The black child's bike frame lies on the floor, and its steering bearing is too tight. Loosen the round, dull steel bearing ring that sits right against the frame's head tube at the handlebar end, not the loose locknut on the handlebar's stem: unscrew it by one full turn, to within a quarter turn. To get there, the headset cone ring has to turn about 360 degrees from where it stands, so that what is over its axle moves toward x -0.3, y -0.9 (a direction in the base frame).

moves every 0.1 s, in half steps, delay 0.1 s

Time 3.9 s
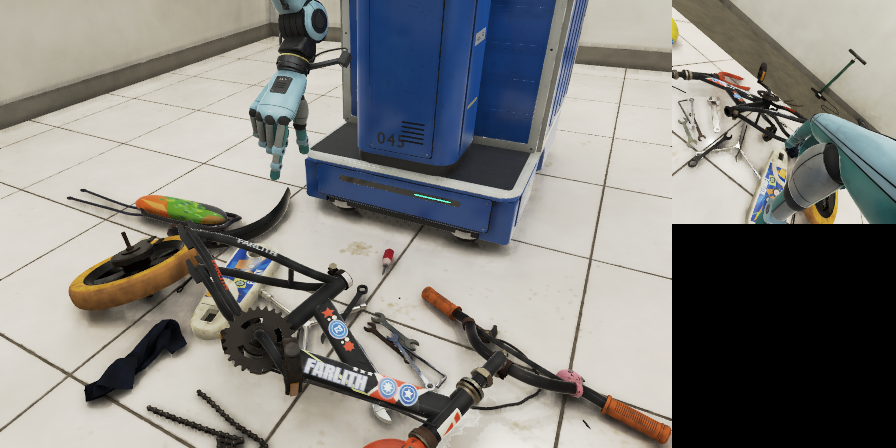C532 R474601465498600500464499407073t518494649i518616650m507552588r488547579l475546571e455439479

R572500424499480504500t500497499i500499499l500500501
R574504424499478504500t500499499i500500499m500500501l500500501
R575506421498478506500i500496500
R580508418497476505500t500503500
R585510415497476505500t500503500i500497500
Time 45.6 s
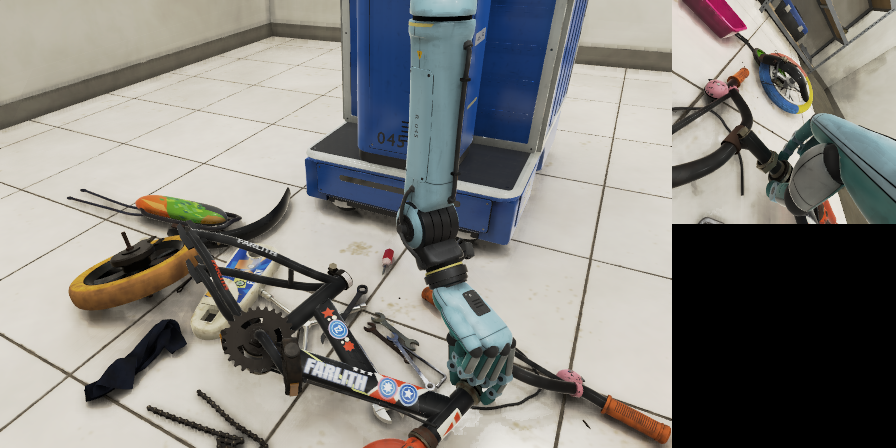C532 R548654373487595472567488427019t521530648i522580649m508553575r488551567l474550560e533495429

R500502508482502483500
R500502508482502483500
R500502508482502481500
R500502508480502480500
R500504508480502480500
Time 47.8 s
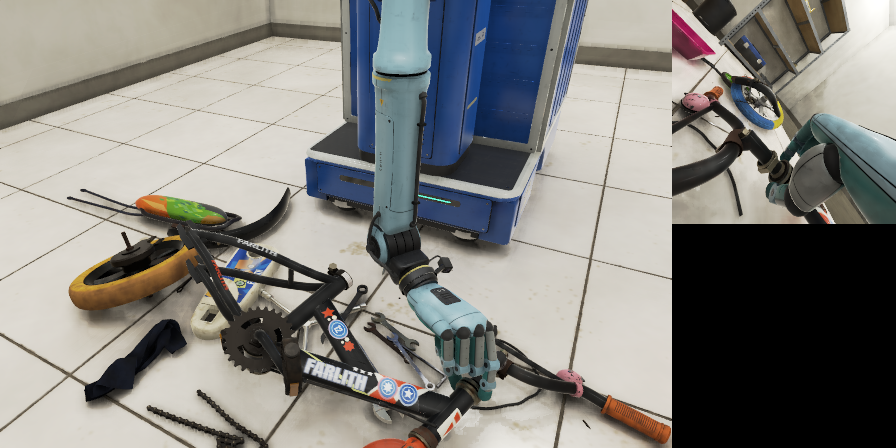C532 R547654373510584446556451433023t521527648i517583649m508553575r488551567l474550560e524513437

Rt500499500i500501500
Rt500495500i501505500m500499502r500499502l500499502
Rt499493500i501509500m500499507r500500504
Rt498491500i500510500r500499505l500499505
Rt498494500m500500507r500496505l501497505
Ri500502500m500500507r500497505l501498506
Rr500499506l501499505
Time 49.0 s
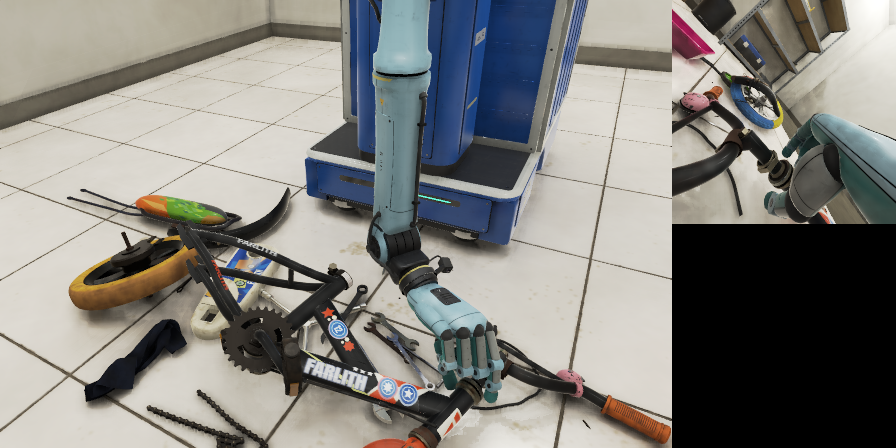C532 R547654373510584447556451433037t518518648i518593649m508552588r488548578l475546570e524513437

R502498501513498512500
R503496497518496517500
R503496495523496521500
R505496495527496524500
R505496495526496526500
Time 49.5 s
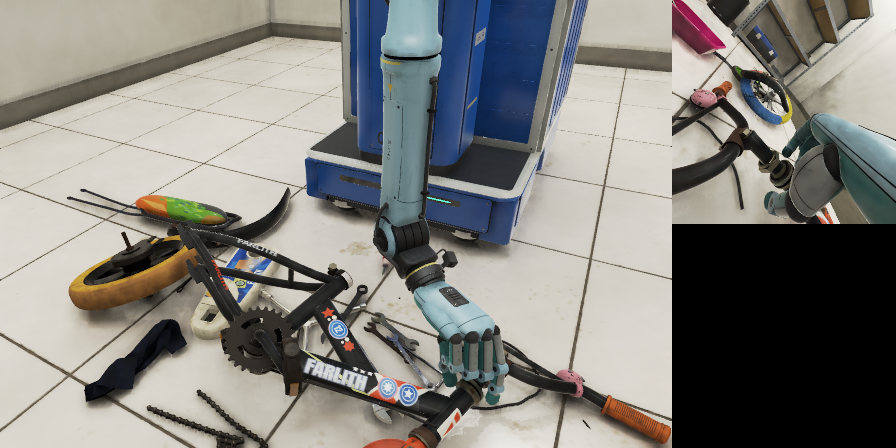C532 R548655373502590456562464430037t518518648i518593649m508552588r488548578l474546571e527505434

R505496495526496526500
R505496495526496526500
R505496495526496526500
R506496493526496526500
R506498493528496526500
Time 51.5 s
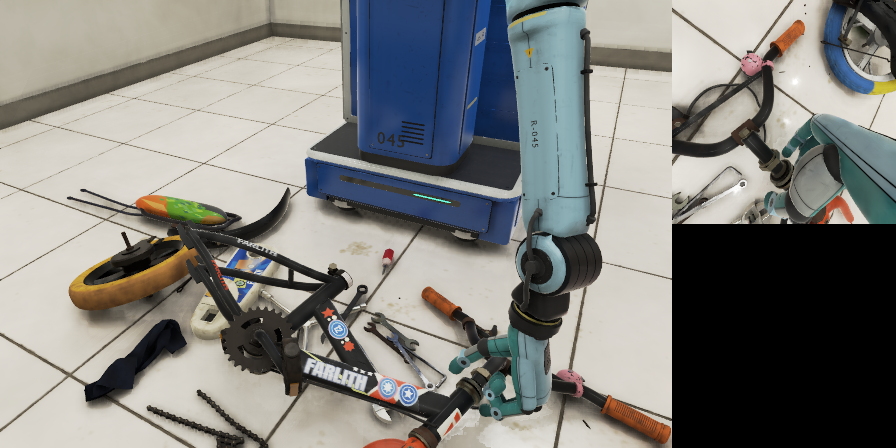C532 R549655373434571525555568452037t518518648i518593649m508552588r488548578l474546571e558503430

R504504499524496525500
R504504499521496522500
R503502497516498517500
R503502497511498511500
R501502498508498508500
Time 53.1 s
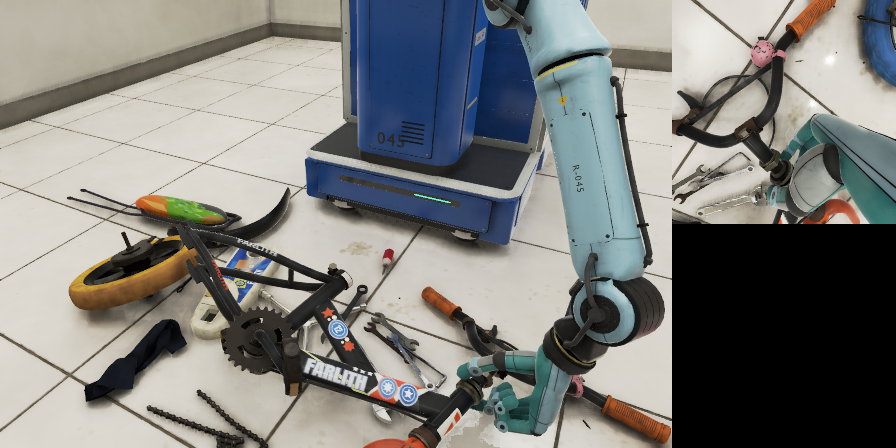C532 R549655372421550536541586470022t518528648i518584650m508552588r488548578l474546571e564521431

Rt501512496i502482495m500500497r500500497l501501498
Rt502525492i504471490l501501497
Rt503529490i505468488m500500496r500500496
Rt503530490i506466488m500500496r500500497l501500497
Ri506467488m500500496r500500497l501500497
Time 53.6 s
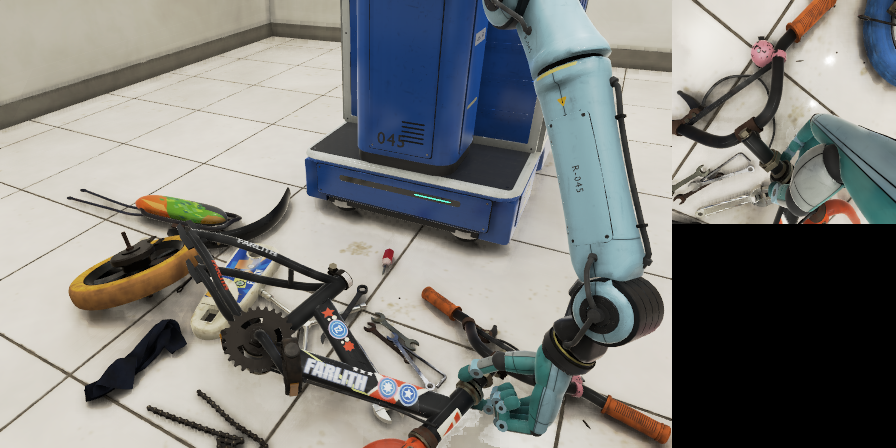C532 R549655372421550536541586470018t518531647i517581649m508552585r488548575l475547568e564521431

Rm500500496r500500497
Rm500500496r500501497l500500497
Rm500500496r500501497
Rm500500497r500501497l500501497
Rm500501497r499501497
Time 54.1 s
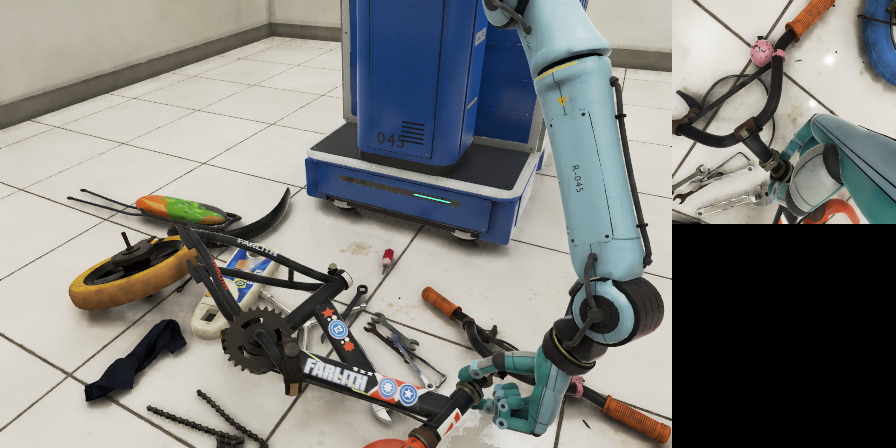C532 R549655372421550536541586470018t518531647i519581649m508552578r489548570l475547564e564521431

R499498502499500498500
R501498502497500495500r499501498l500501499
R499498502494502492500
R499498502492502492500
R499496502489502489500t503529490r500502499l500501499
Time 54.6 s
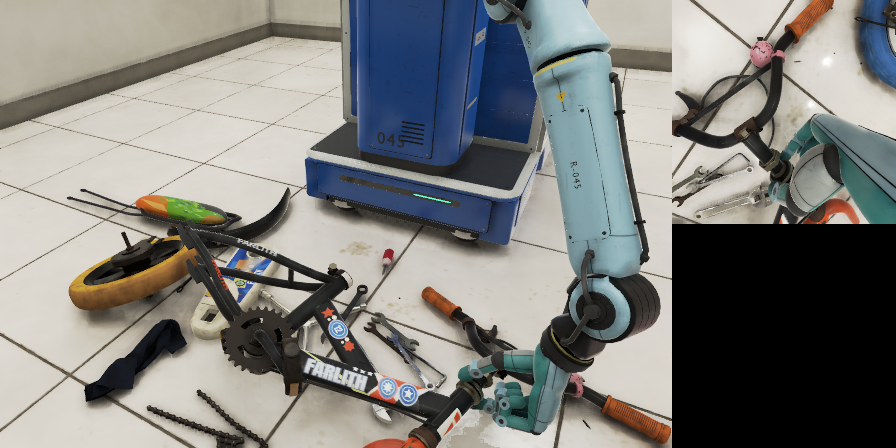C532 R549655372422552535542585468018t518531647i519581649m508553575r488550567l474549561e564519430

R499496504485502486500
R499496504484502483500
R499496504482502481500
R499496504482502481500
R498496506482504481500
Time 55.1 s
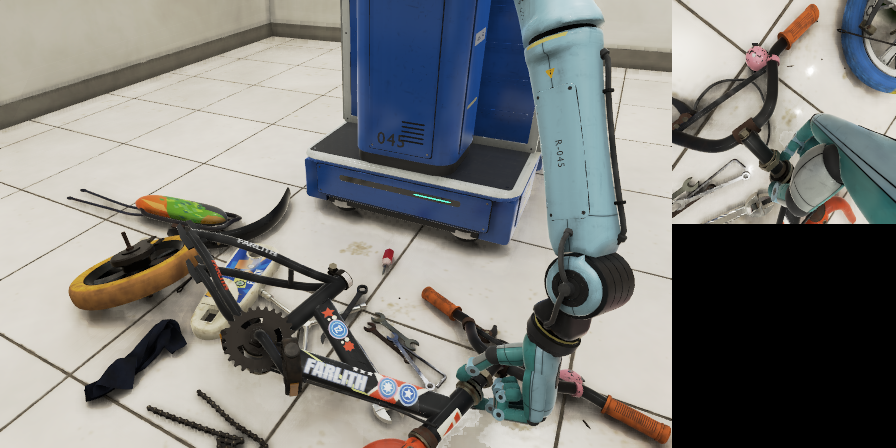C532 R549655372428563530550576458018t518531647i519581649m508553575r488551566l474550560e561509429

R498496506484504483500e478464511
R499496504484502483500
R499498504484502483500t505530490
R499498504482502481500
R499496504482502481500
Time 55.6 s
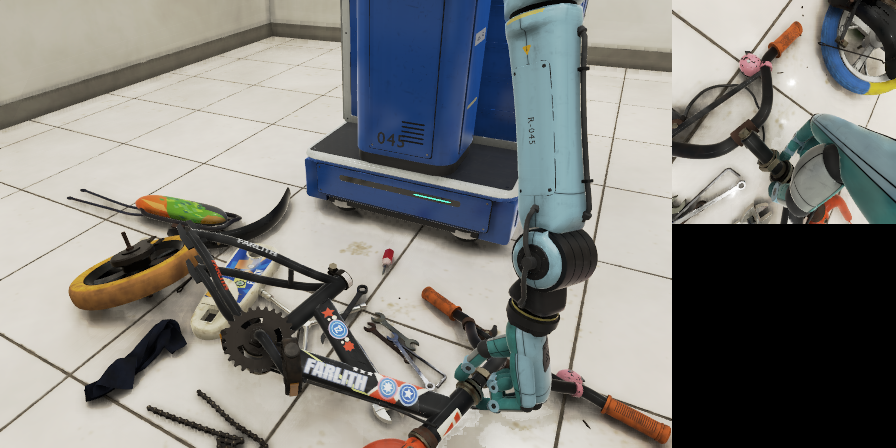C532 R549655373438575522558563448018t518531647i519581649m508553575r488551566l474550560e556500431

R497496503482502481500
R498498506482502483500
R499498504482504483500
R498498506484504483500
R497498505484502483500
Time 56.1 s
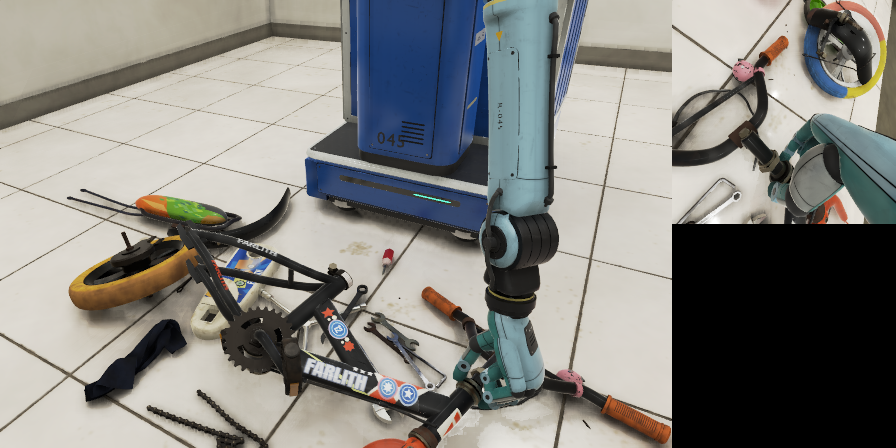C532 R549655373449585511564547439019t519530647i519580649m508553575r488551566l474550560e551494432

R497496505482502483500
R498496506482502483500
R498498506482502481500
R499498504484502481500
R499498504484502481500
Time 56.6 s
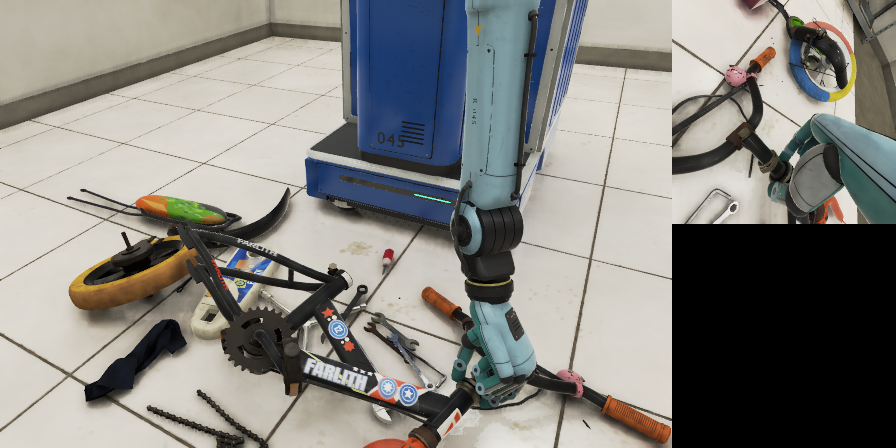C532 R549654373462592499568528432019t519530647i520580649m508553575r488551566l474550560e545488424

R498498506482502483500
R498498506482502483500
R497498505482502483500
R497500505482502483500
R497500505482502483500
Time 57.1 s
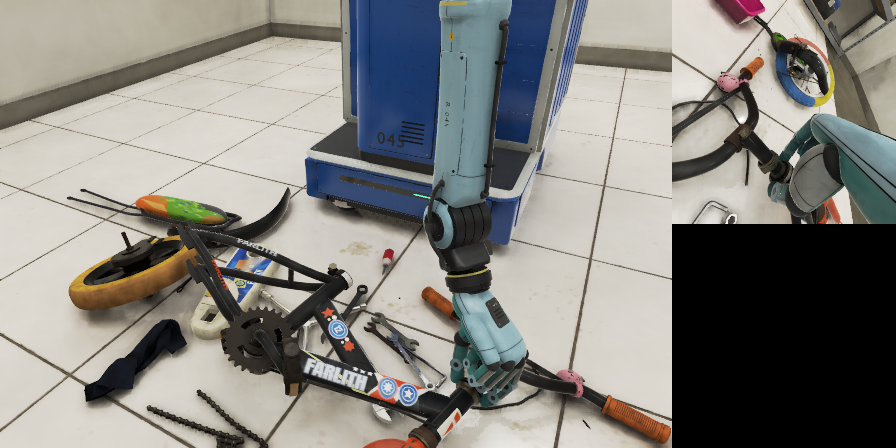C532 R548654373472595488569511429019t519531647i520580649m508553575r488551566l474550560e540489425

R497500505482504483500
R497500505482502483500
R498500506482502481500
R498500506482502481500
R497500505482502483500
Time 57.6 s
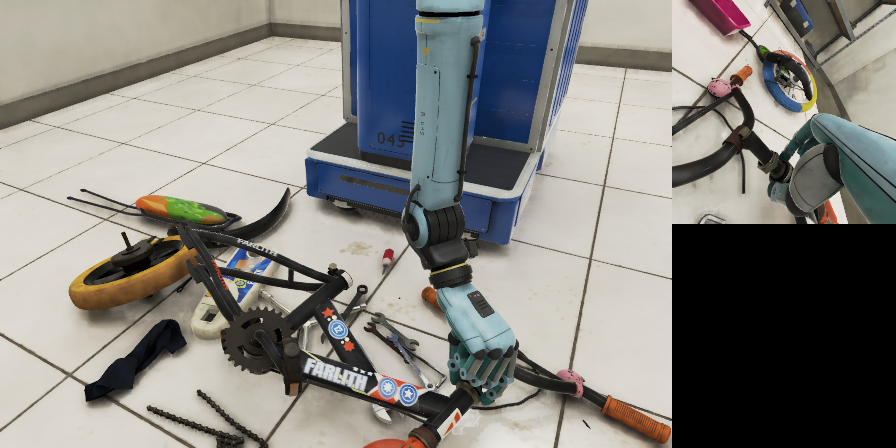C532 R548654373484596475568492427019t519531647i520580649m508553575r488551566l474550560e535494427

R497502505482502483500
R497502505482502483500
R497502505482502483500
R497502505482502483500
R497502505482502483500
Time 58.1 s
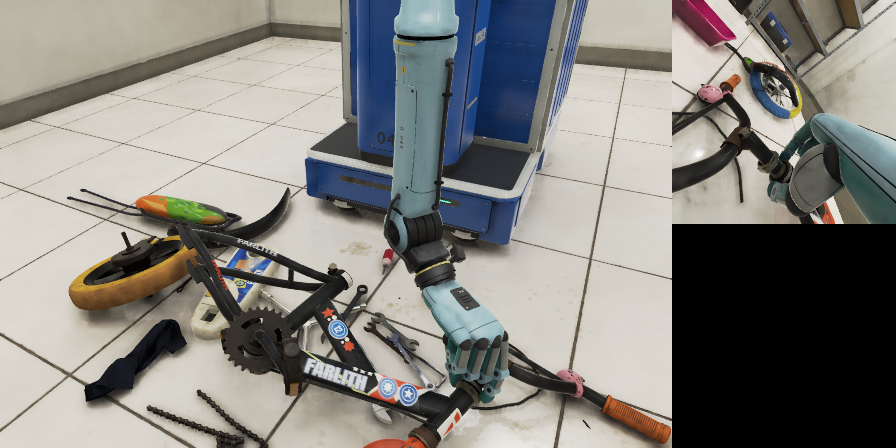C532 R548654373496593463564474428019t519530647i520580649m508553575r488551566l474550560e529501431

R498502506482502483500
R498502506482502483500t505531490
R498502506484502483500
R499502504485502486500
R501502504489502489500
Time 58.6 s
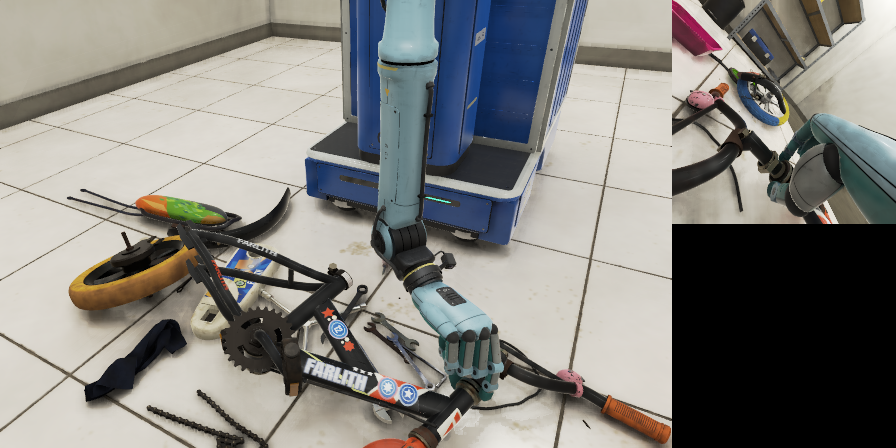C532 R548654373507587451558457431019t519530647i520580649m508553575r488551566l474550560e525509435

R501502502490500491500
R501502502
R501502502497500497500
hold
hold
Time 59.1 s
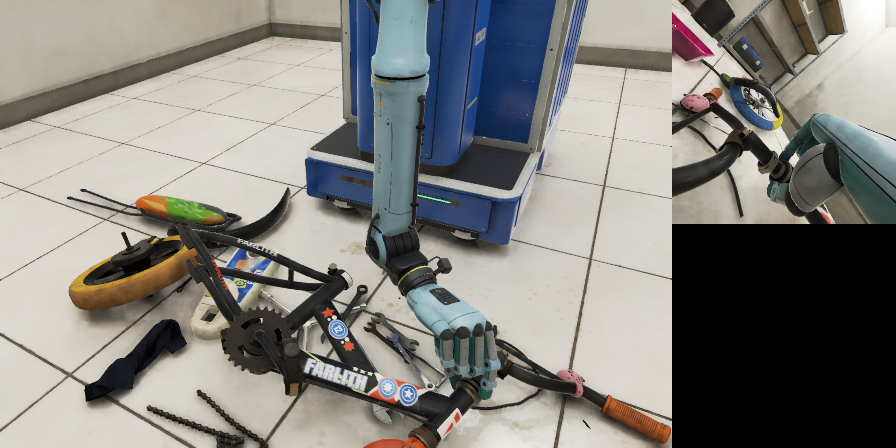C532 R548654374511583445555449434019t519530647i520580649m508553575r488551566l474550560e523514437

R500500500
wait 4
R500500500
hold
hold
hold
Rt502520495i501480494
Rt500503499i500497499
Rt500499500i501500500
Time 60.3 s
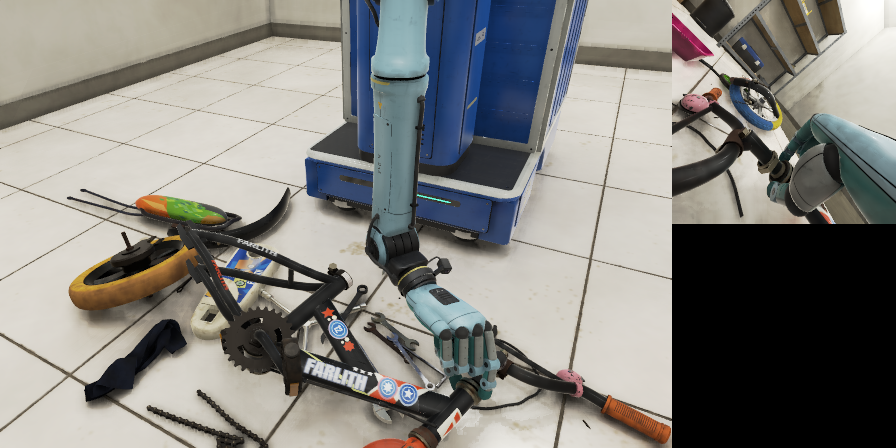C532 R548654373512583445555449434019t520530648i519580649m508553575r488551566l474550560e523514437

Ri501500500
Rt501500500i501500500
Rt501500500i500501500
Rt500496500i500504500
Rt499491500i499508500m500499505r500499502l500499502
Rt499489500i499511500m500499507r500497508l501497506
Rt499492500i499508500m500500507r500498505l500498504
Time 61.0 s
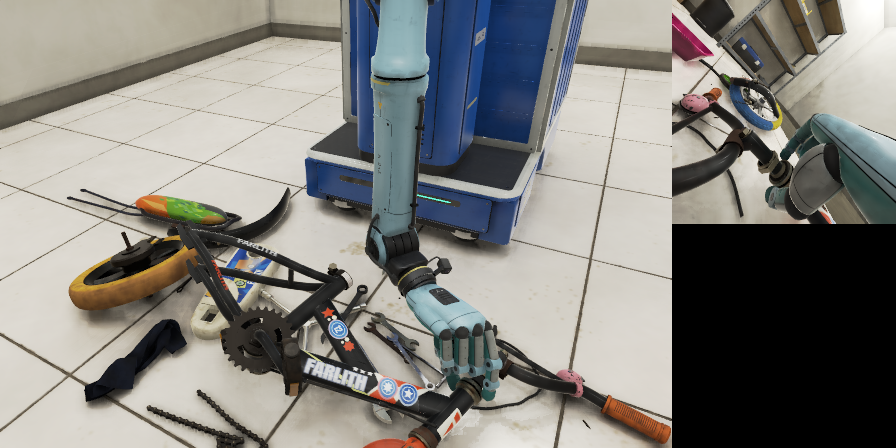C532 R548654374511583445555449434031t519522648i519589649m508552578r488550568l474549561e523514437

Rt499497500m500500507r500497505l501498506
Ri499501500m500499506r500498504l501499505
Rt499499500i499501500l501499505
R501498502502500501500t500497500i500503500m500500502r500500502
R501494504503500503500i500503500r500501502
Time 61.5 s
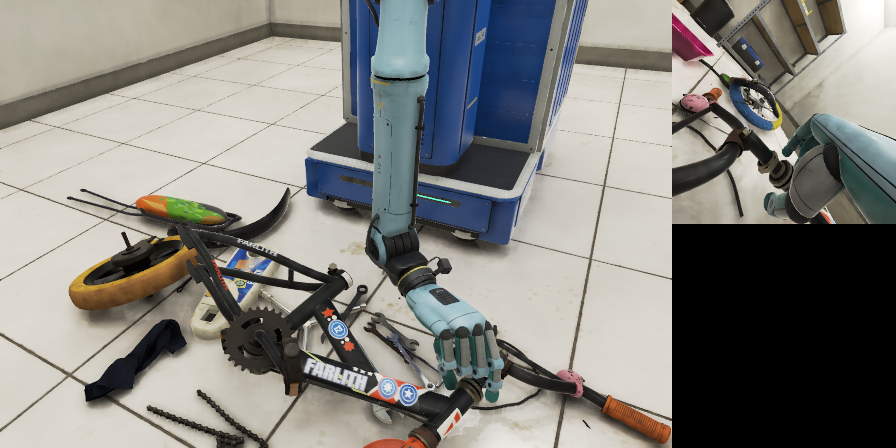C532 R548654374511583445555449434039t518516648i518595649m508551588r488547576l475546570e523514437

R500490506505500505500
R500486506506498508500r500501502
R500482508510498509500
R502478509512498509500
R500474506513498512500
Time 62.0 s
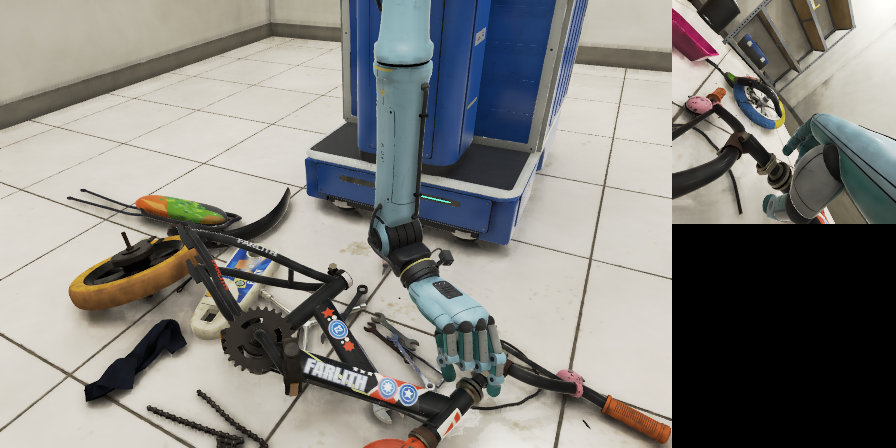C532 R548651375507586450558456432043t518514648i518598649m508552588r488548579l475546571e524506435

R502470507515498514500
R505466505517498515500
R507462504517498515500
R507462504519498515500
R507462504521498516500
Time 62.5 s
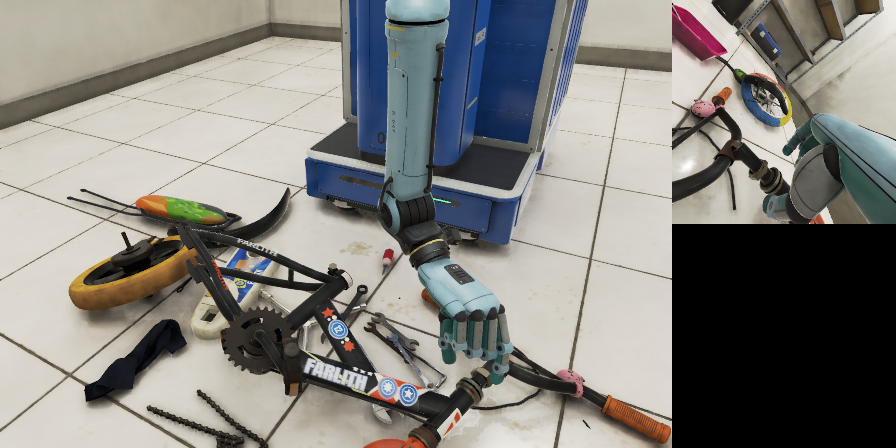C532 R548645377499591460563469428043t518514648i518598649m508552588r488548579l475546571e527495431

R510462501521496516500
R511464497519498515500
R512466493519498515500
R513468491517498513500
R513470491515498512500
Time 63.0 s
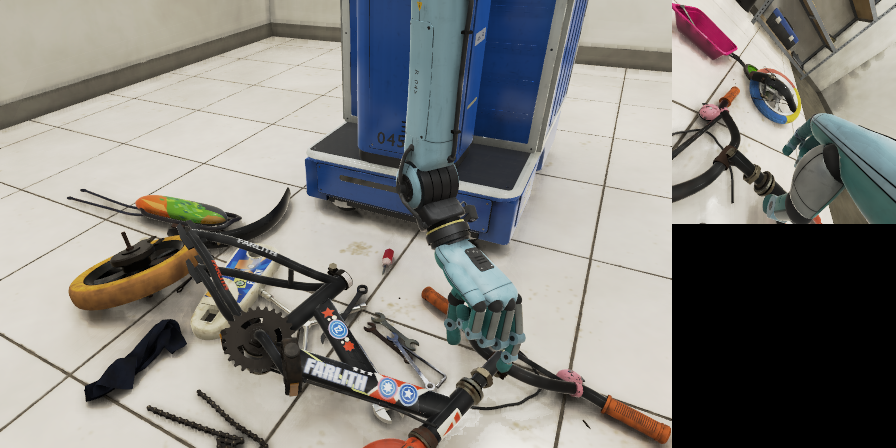C532 R550638377489596473566487426043t518514648i518598649m508552588r488548579l475546571e533479427

R512474493514498510500
R510478494512498507500
R507482496511500505500
R505490497507500504500
R503494497505500503500
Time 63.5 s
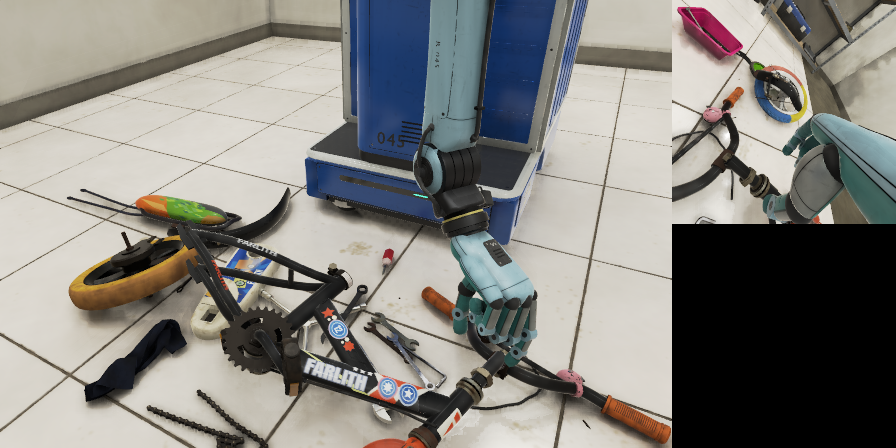C532 R552633377483597482568498426043t518514648i518598649m508552588r488548579l475546571e538470425

R501498498
hold
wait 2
R499496502t500497500i500502500
R501494502t500499500
R501486504t500496500i500504500
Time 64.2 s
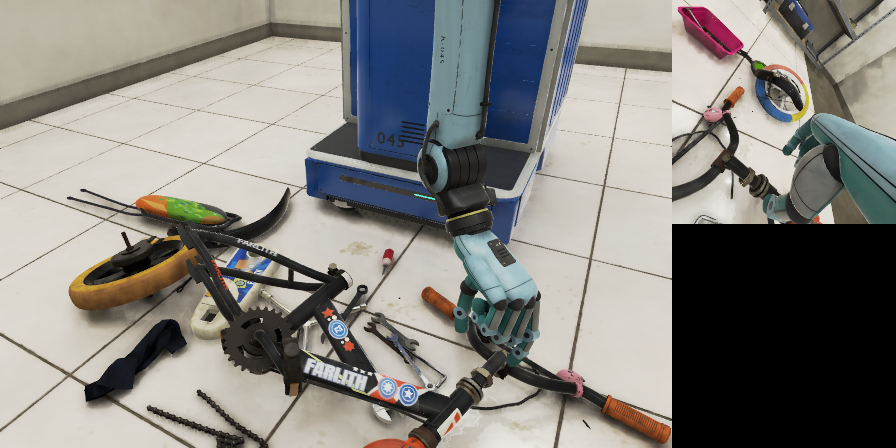C532 R552632376482597484568500426044t518513648i518598649m508552588r488548579l475546571e539468425

R502480509t500499500i500501500
R501470511t500496500i500504500
R503462513t500499500i500501500
R505456514t500496500i500504500
R505450514t500498500i500501500
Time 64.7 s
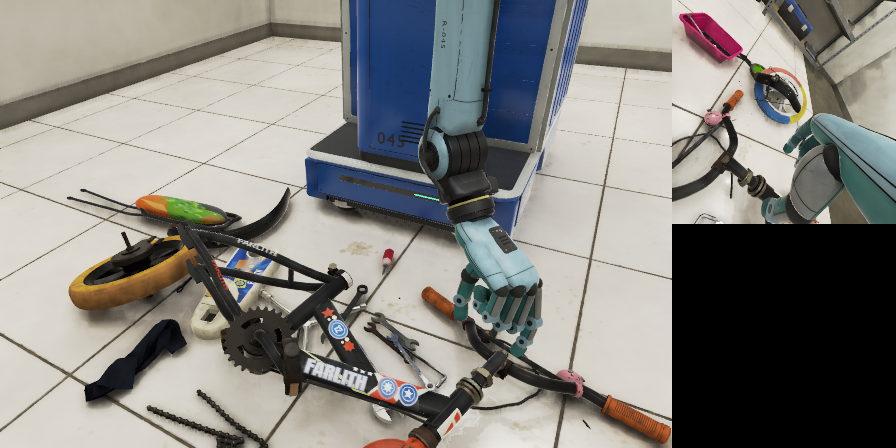C532 R552627378482597484568500426050t518509648i518603649m508552588r488548579l475546571e539463426

R504448516t500495500i500504500
R503448519t500499500i500501500
R503450521t500496500i500504500
R501450519t500498500i500501500
R502454515t500495500i500504500
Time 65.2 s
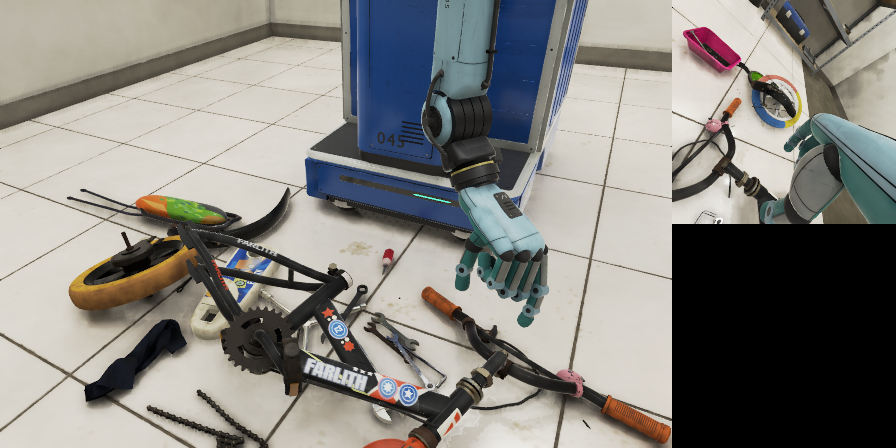C532 R553616382482597483568500426056t518505648i518606649m508552588r488548579l475546571e540452428

R503458513t500498500i500501500
R503464511t500496500i500504500
R502468507t500499500i500502500
R502476507t500496500i500505500
R503486505t500493500i500507500
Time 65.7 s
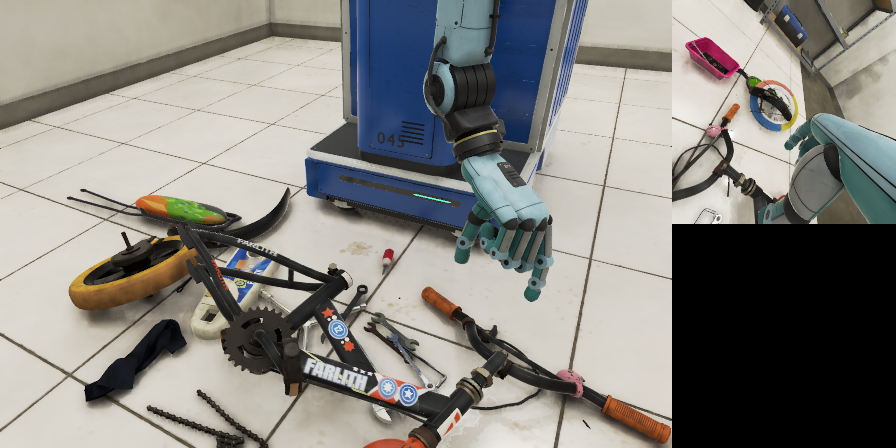C532 R554607385482597483568500426063t518500648i518611649m508552588r488548579l475546571e540443430

R501492502t500491500i500509499
Rt500490499i500509498
Rt500494499
hold
hold
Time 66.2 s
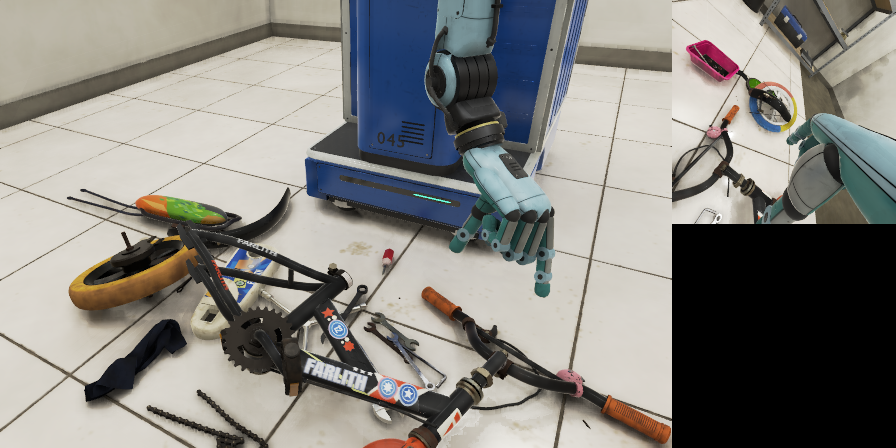C532 R554605385482597484568500426083t518487647i518624648m508552588r488548579l475546571e540440430

hold
hold
hold
hold
hold
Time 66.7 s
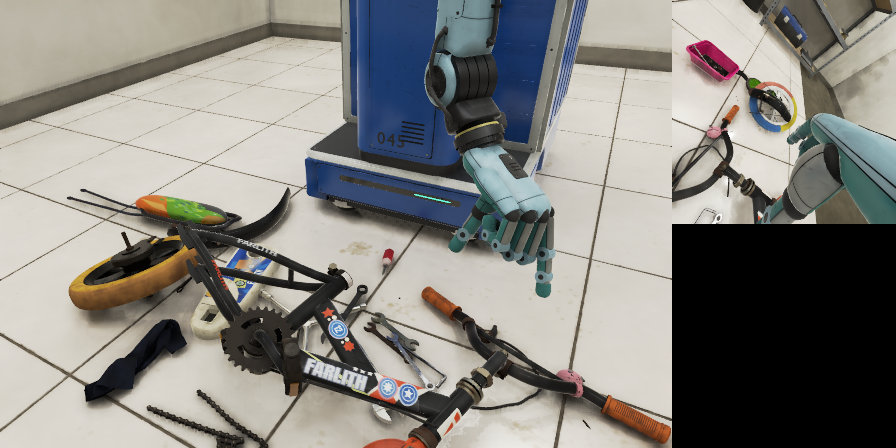C532 R554605385482597484568500426083t518487647i518624648m508552588r488548579l475546571e540440430

hold
hold
hold
hold
hold
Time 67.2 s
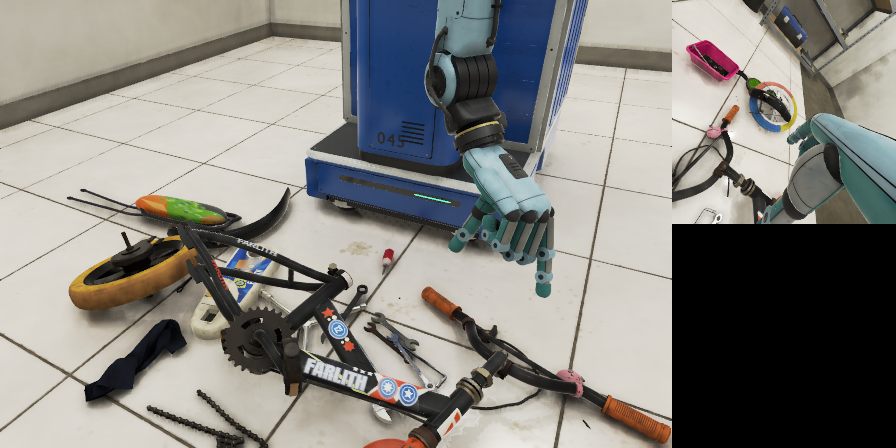C532 R554605385482597484568500426083t518487647i518624648m508552588r488548579l475546571e540440430

done
